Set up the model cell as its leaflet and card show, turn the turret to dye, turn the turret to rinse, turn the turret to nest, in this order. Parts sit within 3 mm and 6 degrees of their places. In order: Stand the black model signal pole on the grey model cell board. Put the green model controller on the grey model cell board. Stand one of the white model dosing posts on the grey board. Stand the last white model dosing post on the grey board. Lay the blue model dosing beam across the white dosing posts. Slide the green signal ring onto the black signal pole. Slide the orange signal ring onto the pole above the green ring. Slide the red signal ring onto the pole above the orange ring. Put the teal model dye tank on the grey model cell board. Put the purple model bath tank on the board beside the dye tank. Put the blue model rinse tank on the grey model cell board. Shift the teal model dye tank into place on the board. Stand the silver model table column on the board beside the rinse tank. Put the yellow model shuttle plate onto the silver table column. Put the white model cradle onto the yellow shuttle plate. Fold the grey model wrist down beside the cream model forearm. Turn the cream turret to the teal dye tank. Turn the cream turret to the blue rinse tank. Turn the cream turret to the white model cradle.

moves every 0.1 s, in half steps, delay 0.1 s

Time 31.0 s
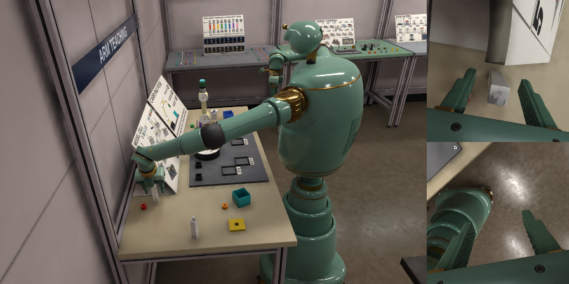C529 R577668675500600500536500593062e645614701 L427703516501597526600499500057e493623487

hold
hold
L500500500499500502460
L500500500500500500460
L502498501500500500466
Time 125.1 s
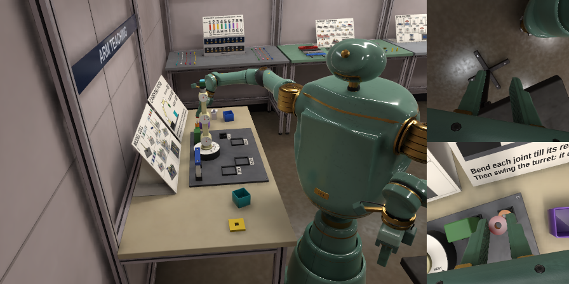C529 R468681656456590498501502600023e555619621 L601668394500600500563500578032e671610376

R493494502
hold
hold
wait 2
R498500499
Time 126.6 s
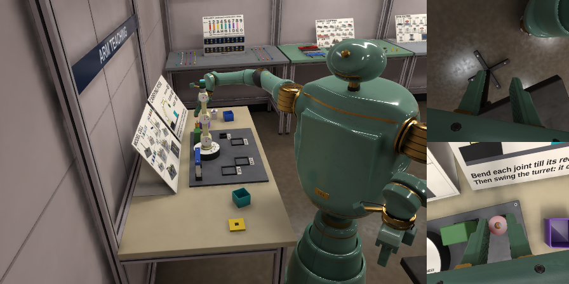C529 R466682657455589498496501600023e551620620 L601668394500600500563500578032e671610376

R503526499
R502522501
R502522501e501518498
R500522500502500501500
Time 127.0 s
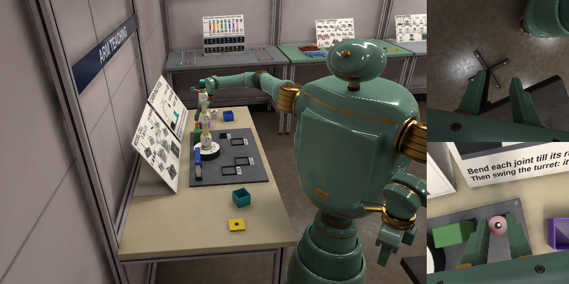C529 R467688657455589498496501600023e551623620 L601668394500600500563500578032e671610376

R500524500
R500522500
R502516501
R502510501
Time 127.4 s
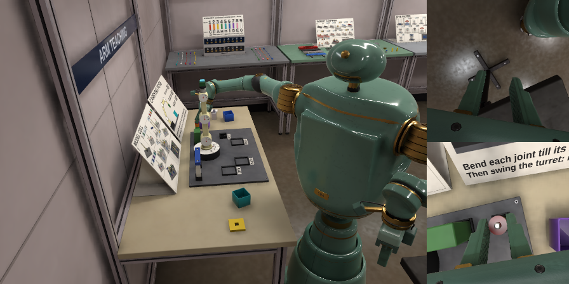C529 R467693657455589498496500600023e550626619 L601668394500600500562500578032e671610376

hold
R501510503
hold
hold
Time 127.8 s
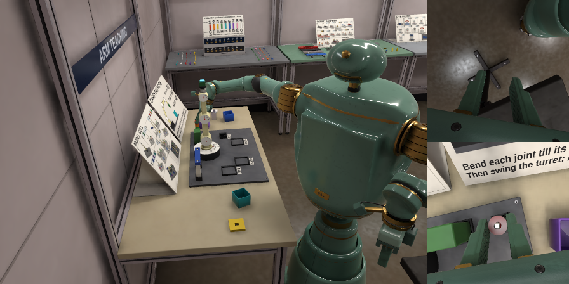C529 R467693657454589498496500600023e550627619 L601668393500600500563500578032e671610376

R500506500
R500504500499500497515
R502504501499500497513
R499500502
R500496500
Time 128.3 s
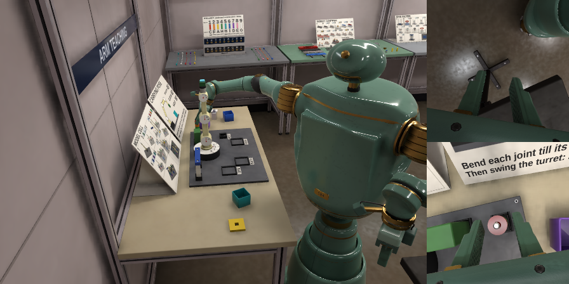C529 R467694657455589498496500600037e550627619 L601668394500600500563500578032e671610376

hold
hold
R500498500
R502488501
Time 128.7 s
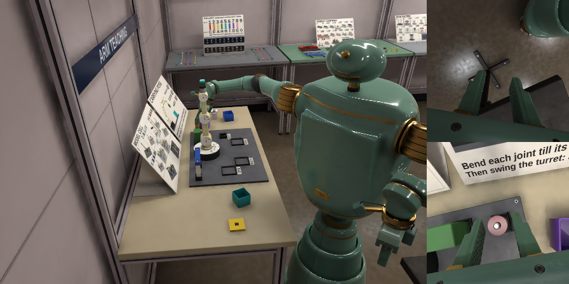C529 R467693657455589498496500600036e550626619 L601668394500600500563500578032e671610376

R503478499500502500500
R509466492496508499500
R518462483493516496500
R534472467486532491500
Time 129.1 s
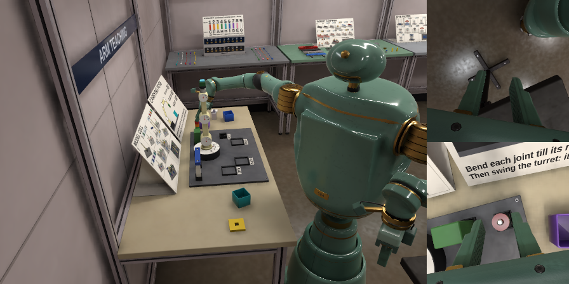C529 R468688656456590498500502600036e552623620 L601668394500600500563500578032e671610376

R550484449478550489500e562470511
R560494435477560486500e562470509
R567502427478564485500e560466504
R572506418478566483500e554466500
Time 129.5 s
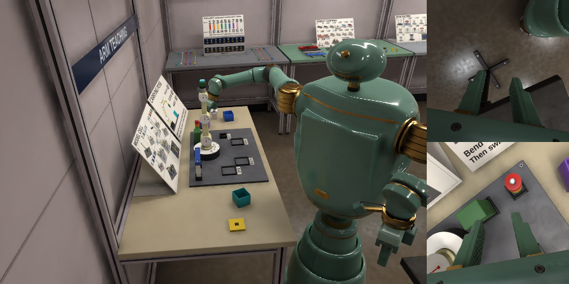C529 R479685644463593501538514591036e564616622 L601668394500600500562500578032e671610376

R573506410482564484500e547468498
R571506403488558484500e541468496
R567506400490552484500e526474496
R562506396496544486500e514480496
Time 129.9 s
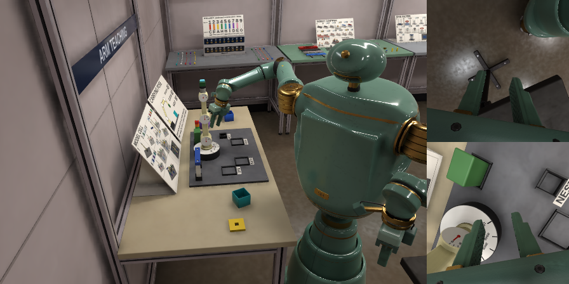C529 R494686624475597506576516562036e575609622 L601668394500600500562500578032e671610376

R555506392500534485506e494484498
R544504388502522486500e471488499
R534502387506510487511e446490500
R522502383509494486500e420496500
